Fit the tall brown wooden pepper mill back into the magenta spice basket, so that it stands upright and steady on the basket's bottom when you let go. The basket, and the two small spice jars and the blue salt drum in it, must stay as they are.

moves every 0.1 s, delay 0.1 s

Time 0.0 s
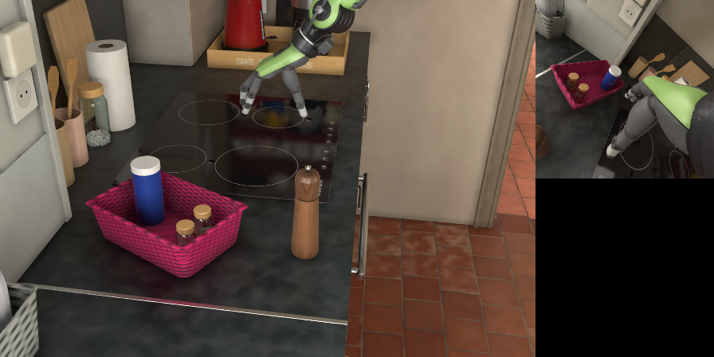C530 R500625538501600500401501517096t515488623i521606624m504606625r487607622e573523525

hold
R501500502
R504500506499502501500
R507500509498503501500
R509501510497503501500
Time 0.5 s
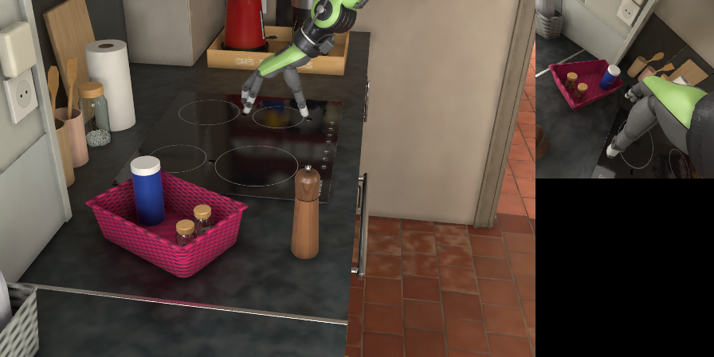C530 R502625540500600498402500519096t515488623i521606624m504606625r487607622e575524527

R510502509497503502500
R512503509497504502500
R513503509496504502500
R513502509495504502500
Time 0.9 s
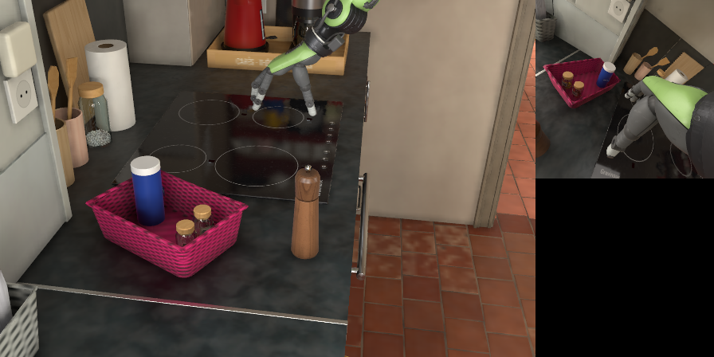C530 R507626544497600493403499524096t515488623i521606624m504606625r487607622e582526533

R514503510495505503500
R516506510495505503500
R517506509495505503500
R516506509494505503500
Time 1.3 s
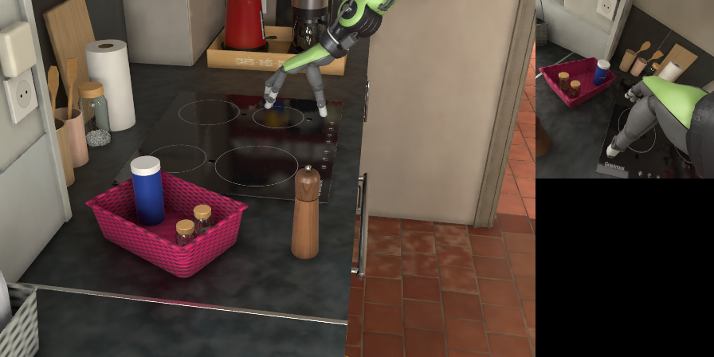C530 R513628548491599486405496531096t515488623i521606624m504606625r487607622e592530540

R516507507494505503500
R516507505494505503500
R516508503493506504500
R516508502493506504500
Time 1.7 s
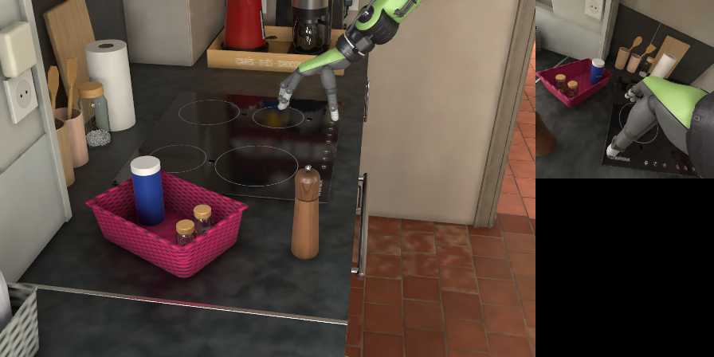C530 R520631550485596478408495540096t515488623i521606624m504606625r487607622e603536546

R515509500493505504500
R515509499493505504500
R514510497492506504500
R514511495492506505500
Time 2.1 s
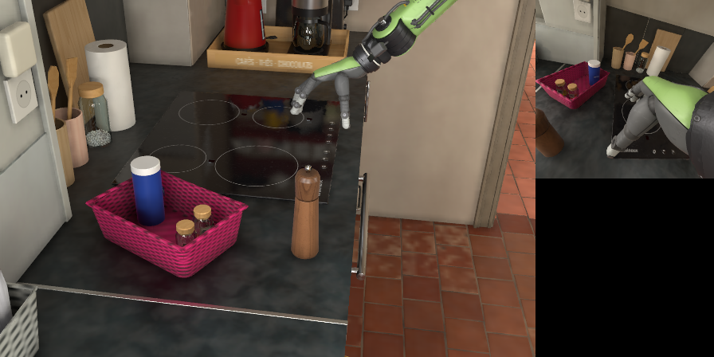C530 R526635549476592469412494548096t515488623i521606624m504606625r487607622e615545550

R514511493492505505500
R513511491492505505500
R511510490492505505500
R509509488492505505500
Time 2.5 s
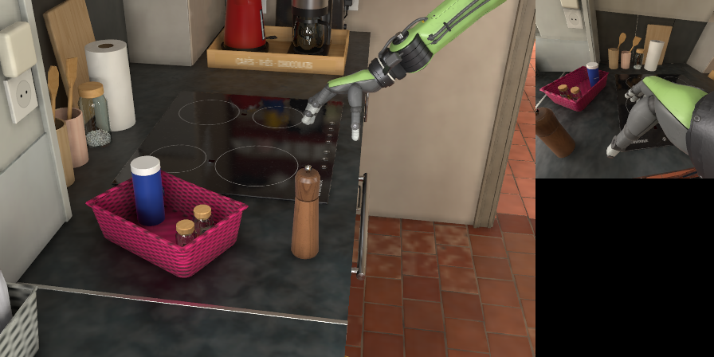C530 R532639546466586461417493555096t515488623i521606624m504606625r487607622e627557551

R507508487492505505500
R506507486492505506500
R505507485492504506500
R505507484492504506500
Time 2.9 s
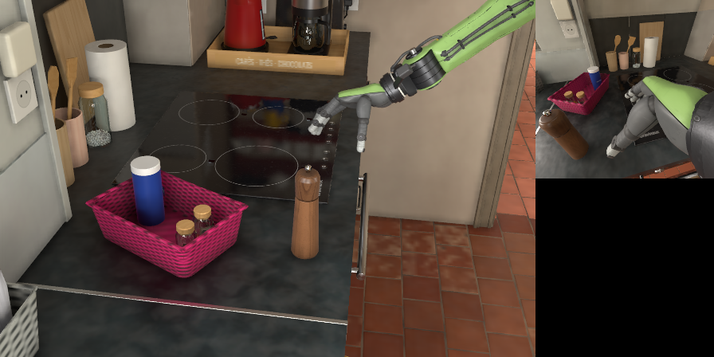C530 R534642540456577454422493562096t515488623i521606624m504606625r487607622e637570549

R503506483492504506500
R501505483492504505500
R500503483492504505500
R500503483492504506500
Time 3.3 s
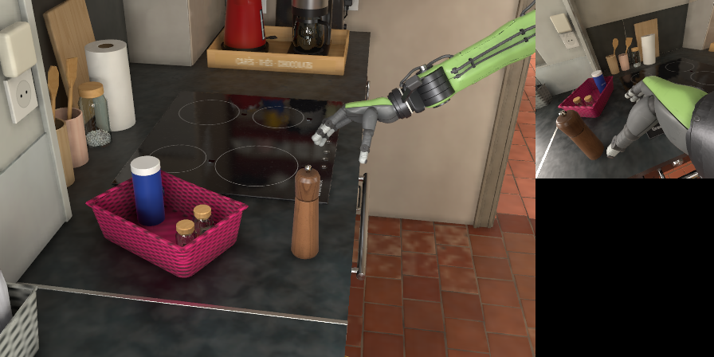C530 R534644532447567448426495568096t515488623i521606624m504606625r487607622e644583545

R499502483493504506500
R499501482493504505500
R498501483493503505500
R497500483493503505500
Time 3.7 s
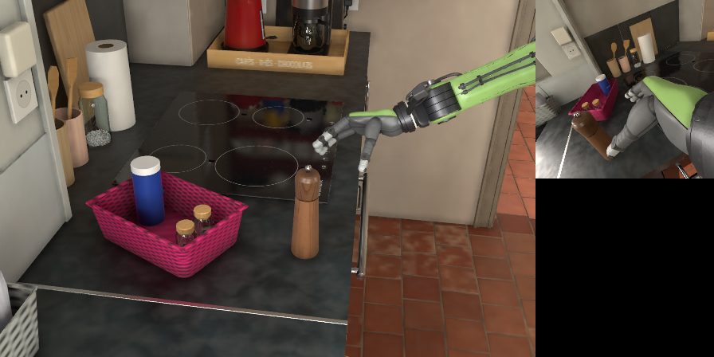C530 R534645525439556445431496572096t515488623i521606624m504606625r487607622e649595539

R497499484494503505500
R496498486495502504500
R496498487495502504500
R496497487495502504500
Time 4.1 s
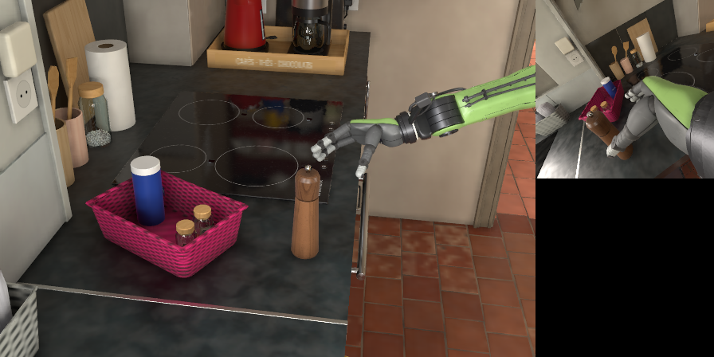C530 R532644518433547443434497575096t515488623i521606624m504606625r487607622e651605532

R496496488495502504500
R496496489495502503500
R497497490496502503500
R497498492497501503500
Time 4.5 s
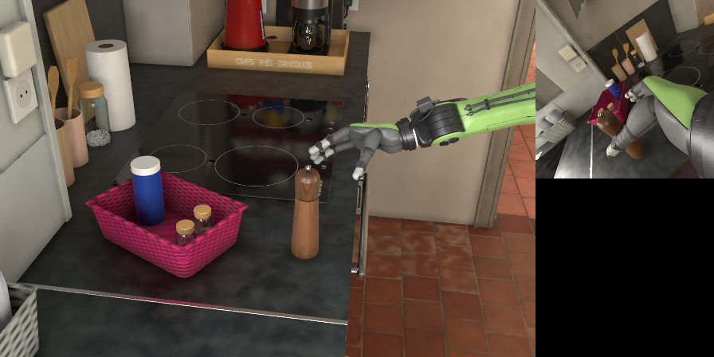C530 R530642514429540442436499577096t515488623i521606624m504606625r487607622e652611527

R498498495498501502500
R499499498
hold
hold
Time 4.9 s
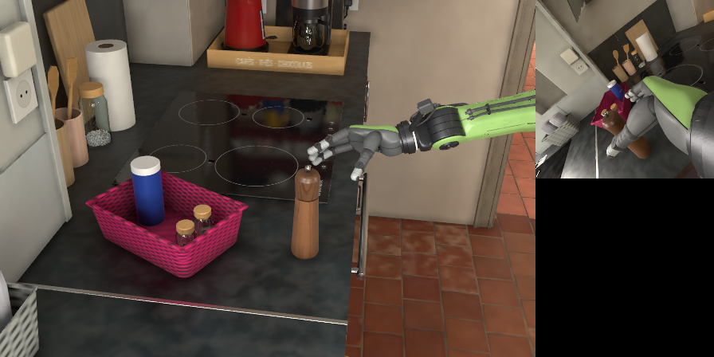C530 R529641512428537442437499578096t515488623i521606624m504606625r487607622e652613525

R498501498500502500500t500501500r500498500
R495502496500504500500t500508502i500496501m500498500r500495500
R493503494500506500500t500503501i500497501m500497500r500497500
R492504493500506500500t500512502i500495501m500497500r500495500
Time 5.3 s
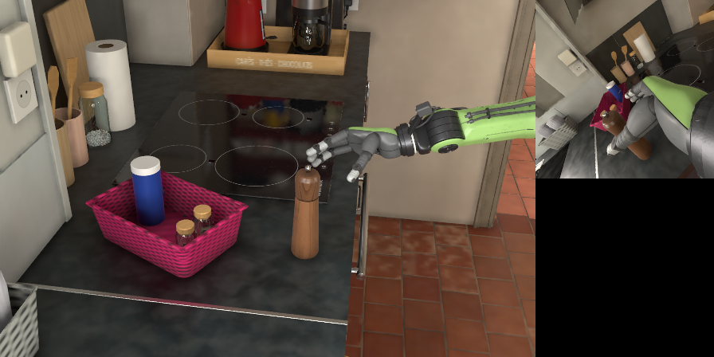C530 R528642511425537446442499581096t515493624i521603625m504605625r488603622e651619520

R491505493500506500500t500522503i500490503m500493501
R490507493500505500500t500504500i500495500m500495500r500495500
R489507493500505500500i500497500m500495500r500496500
R489506493500504499500t500492498i500498499m500496500r500495500
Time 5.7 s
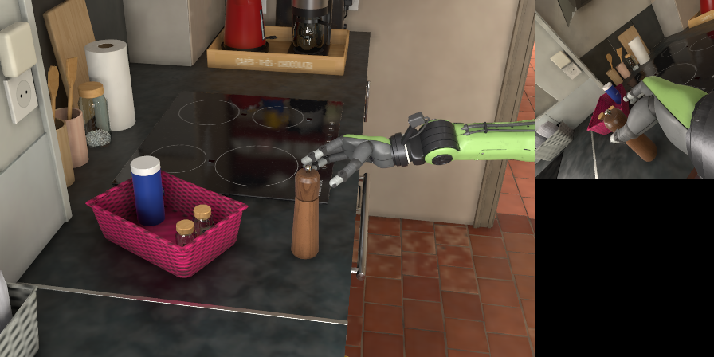C530 R523645508420537452448499586079t515502626i521594628m504598626r488598622e647628509

R490506493500503499500t500498499i500499498m500496500r500496500
R490505493500502500500t500502500m500495500r500495500
R490504494500502500500t500503500m500496500
R491504495t500503500i500497499m500495500r500495500
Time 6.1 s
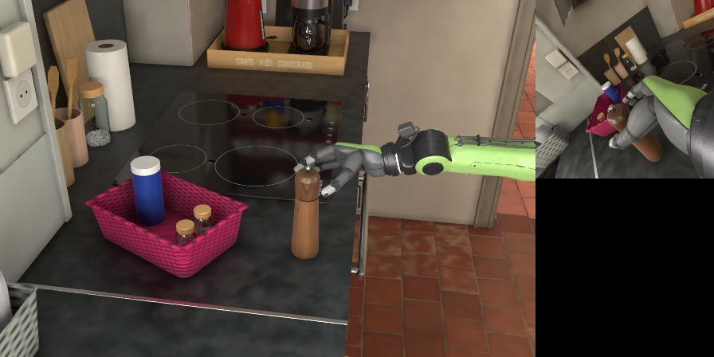C530 R518647506419537456452499588077t515501625i521592626m504593626r488592622e643634500

R494504495t500503500i500497500m500495500
R495502496500501500500t500503500i500496500
Rt500501500i500501500m500500499
Rt500509500i500495500m500498500
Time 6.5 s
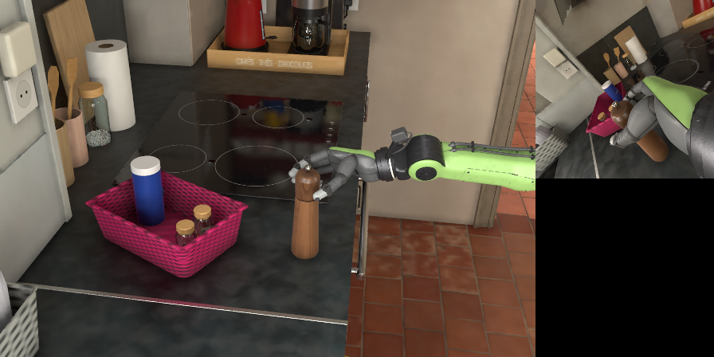C530 R516648504418538457453499588070t515504625i521589626m504589625r488589622e640636497

Rt500501500i500499500m500499500
Rt500506500i500497500m500497500
Rt500501500i500498500m500496500r500496500
Ri500497500m500495500r500495500
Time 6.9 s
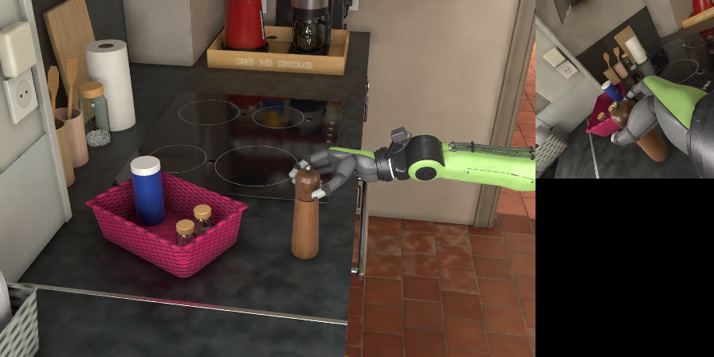C530 R516648504418538457453499588062t515509625i521586626m504586625r488588622e640636497

Rt500502499i500497499m500495500r500495500
Ri500497500m500495500r500495500
Rt500503500i500496500m500495500r500495500
Rt500504500i500495500m500495500r500495500
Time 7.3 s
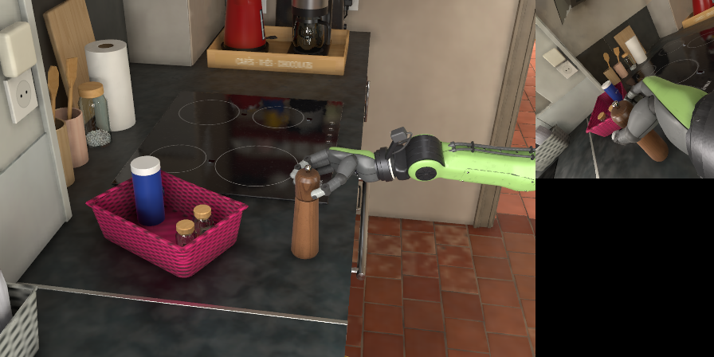C530 R516648504418538457453499588055t515511624i521582626m504580625r488582622e640636497

Rt500505500i500495500m500495500r500495500
Ri500495500m500495500r500495500
Rt500504500i500495500m500495500r500495500
Rt500504500i500495500m500495500r500495500
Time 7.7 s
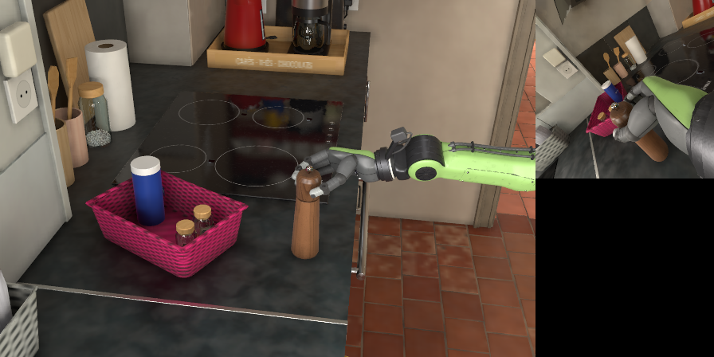C530 R516648504418538457453499588043t515516624i521575625m504575626r488575622e640636497

Rt500504500i500495500m500499500r500495500
Rt500499500i500495500r500498500
Ri500494500m500501500r500501500
Rt500508499i500496499m500497499r500499500
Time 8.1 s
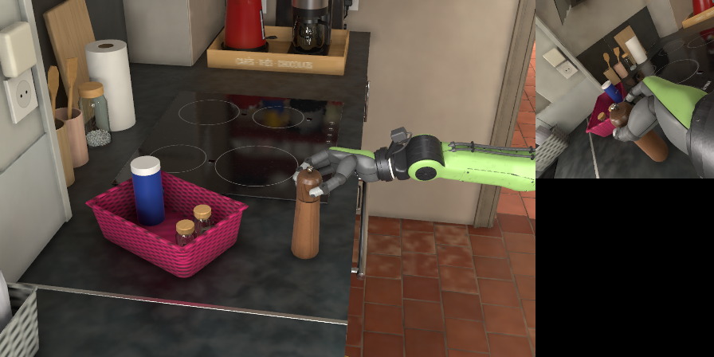C530 R516648504418538457453499588043t515515624i521571626m504574626r488573622e640636497

Rt501519497i500493498m500494498r500497499
Rt502526495i500490497m500492498
Rt502522495m500494498r500496499
Rt502522495i500488497m500492498
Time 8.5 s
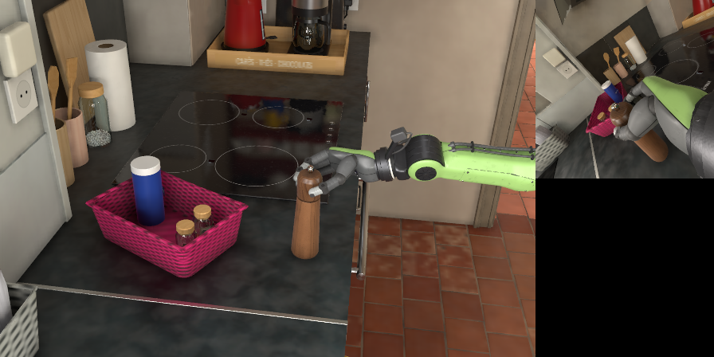C530 R516648505418538457453499588038t515519624i521571625m504573625r488573622e640636497

hold
hold
Ri499488497
R500499499
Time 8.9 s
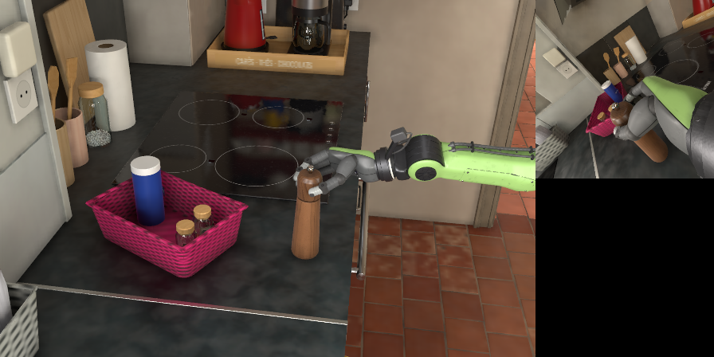C530 R516648505418538457453499588037t516519624i521570625m504573625r487573621e640636497

R500497499
R501494500
R501491500
R501490500t500513497i500494499m500495499r500498500
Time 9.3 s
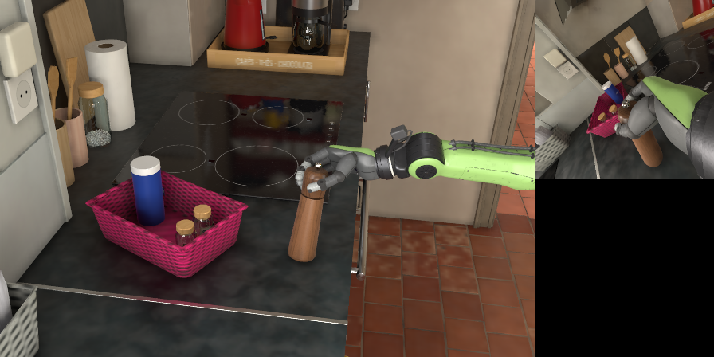C530 R516646504418538457453499588011t517537620i520560623m504566623r488570621e641636498

R500489500t499503500i500497500m500496500r500499500
R499486500t499503500i500496500m500496500r500499500
R499486501t500506499i500494499m500495500r500498500
R499491501t499493504i501503503m500499502r500496500
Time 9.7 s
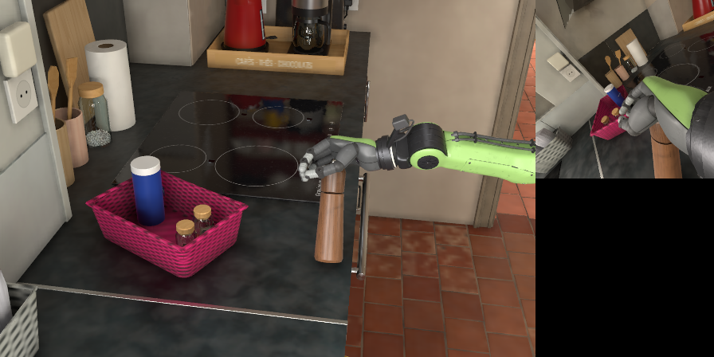C530 R516641505418538457453499588002t516541620i520555623m504562623r488569621e640635500

R500497500500500500500t499492505i501503503m500499502r500501501
Rt499493504i500502502m500498501
Rt500501501i500496500m500496500r500503500
Rt500505500i500495500m500495500
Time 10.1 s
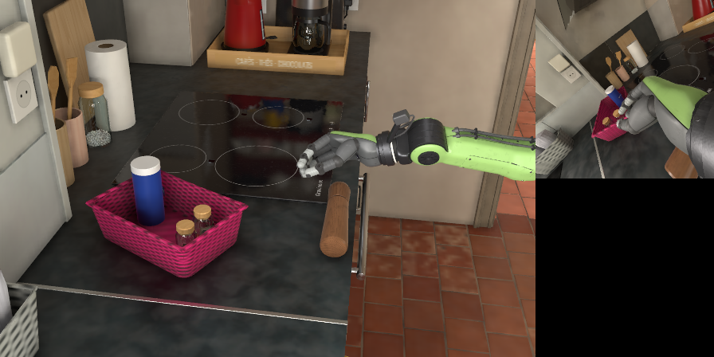C530 R516640505418538457453499589009t515534624i521557625m504559625r488570622e640635501

Rt500505500i500495500m500496500
Rt500504500i500495500m500495500
Rt500504500m500495500
Rt500504500m500495500
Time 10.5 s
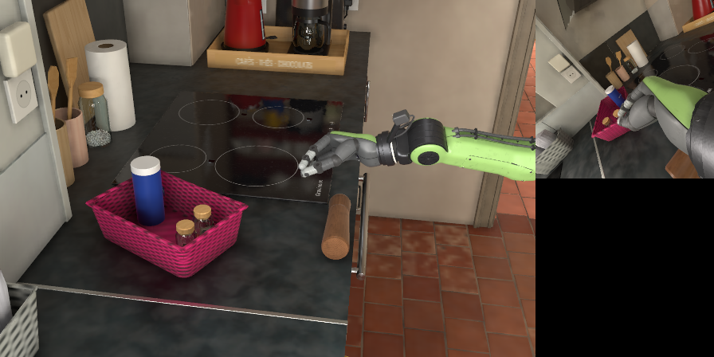C530 R516640505418538457453499588000t515540625i521552626m504554625r487570621e640635501

Rt500506498i499496498m500499499
Rt500503499i499500500m500501500
Rt500489502i501511503m500511503r500493497
Rt499470503i502533503m500528504r501478484
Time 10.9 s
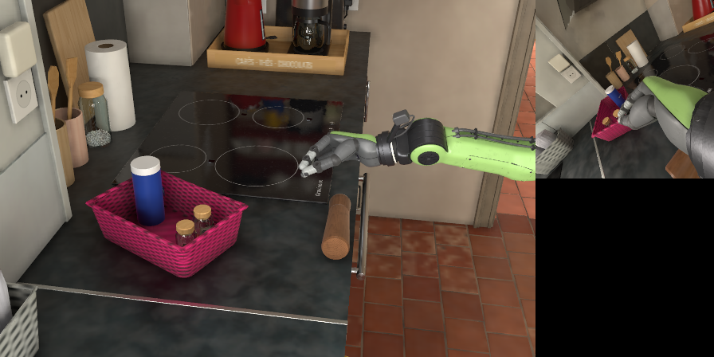C530 R516640505418538457453499588000t515540625i521555627m504554626r487569621e640635501

Rt501460502i503548499m501539503r502470463
Rt501464499m502538500r502478453
Rt501472496m502530496r501492462
Rt500483496i500511497
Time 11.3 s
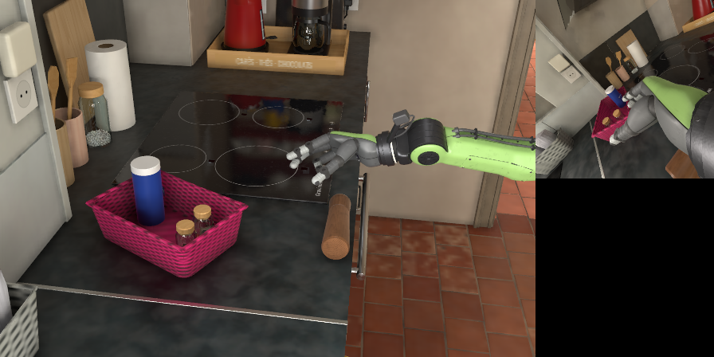C530 R516640505418538457453499589087t516498626i524601626m506598628r490539573e640635501

hold
hold
R501501502501500500500
R503502506502499499500m500499500
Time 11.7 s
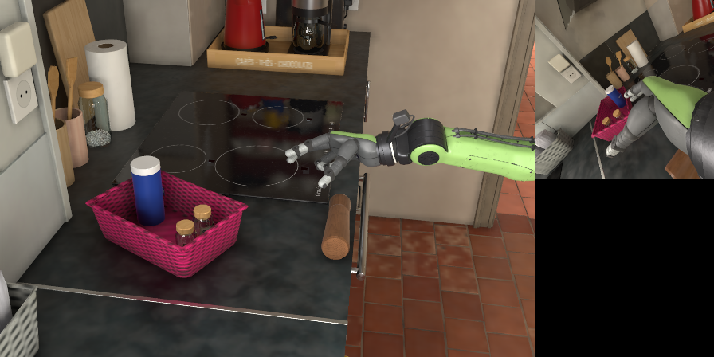C530 R516640505418538457453499588096t515488623i523605625m506606625r490540567e640634501

R506503509503499498500
R507504510504498498500i501500500
R508505511505498498500t500501500
R508505512505498497500i500499500m500499500
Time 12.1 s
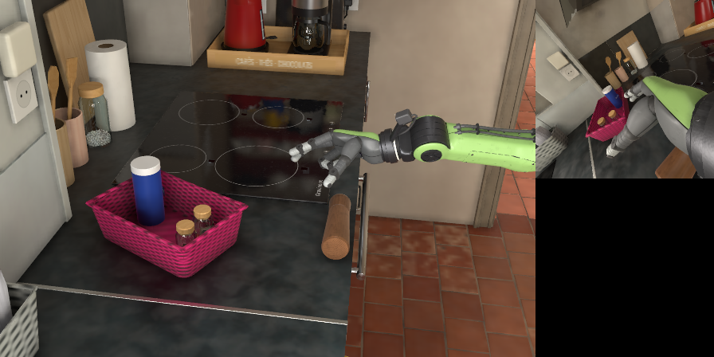C530 R520642509420543457451495587096t515488623i524604625m506606625r490540567e643630508

R509505513506498496500t500503501i500498501m500498501r500500499
R510506513506497496500t500501500i499500500m500498500
R510506514506497496500i500502499
R510506515507497496500i500501500
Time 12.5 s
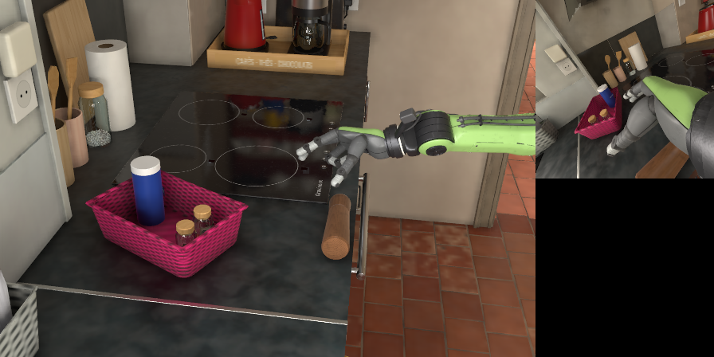C530 R524645515425551459447491584096t515490624i523603625m506603625r490540566e647623516

R510505515507496496500
R511505516507495496500t500501501i500499500m500499500
R510504516507495495500
R510502516508495495500t500502501i500499500
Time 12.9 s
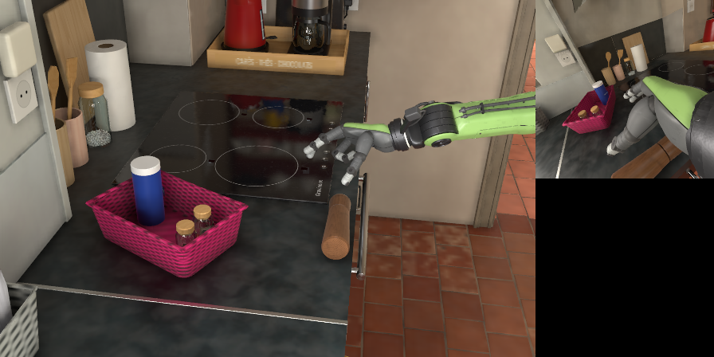C530 R529647522431560459441486579096t515491624i523602625m506603625r490540566e649613526

R509501515508495495500m500499500
R509501515508494494500i500499500
R509501514507494494500t500501500m500499500
R508500513507493494500i500499500m500499500
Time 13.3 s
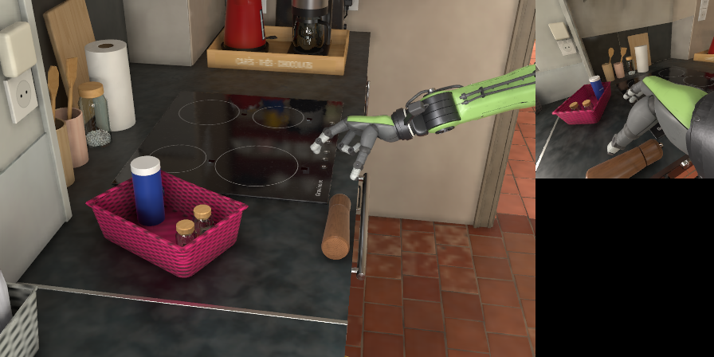C530 R533648528440570461433482572094t515492624i523601625m506602625r490540566e649600536

R508499512507493494500t500503501i500498501m500497501
R507499511507493493500t500501500i500499500m500499500
R506499510507493493500m500499500
R504498509507492494500t500499500
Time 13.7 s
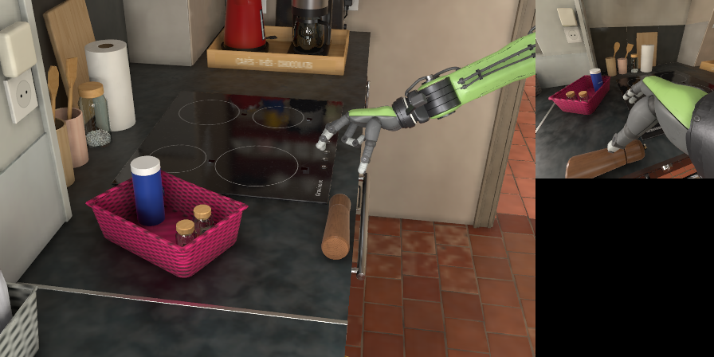C530 R537648533452580463424482562090t515494625i523599626m506600625r490540566e645585544

R503498509507492494500t500502500i500499500m500498500
R503498508507492493500t499500500m500499500
R502497506506492493500t500503500m500499500
R501497505506492493500t500509502i500495501m500496500r500500498
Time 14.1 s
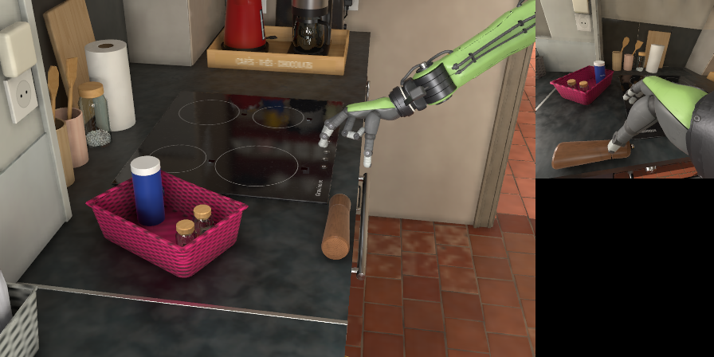C530 R538647537464587466415485551089t515495625i523598626m506599625r490540566e638571549

R500498503506492493500t500499500i501500500m500499500r501500500
R499498501505492493500t500504501i500497500m500496500r500500499
R499498500505492493500t500497498i500501499m500501500r500500501
R498499499505492494500t500501500i500499500m500497500
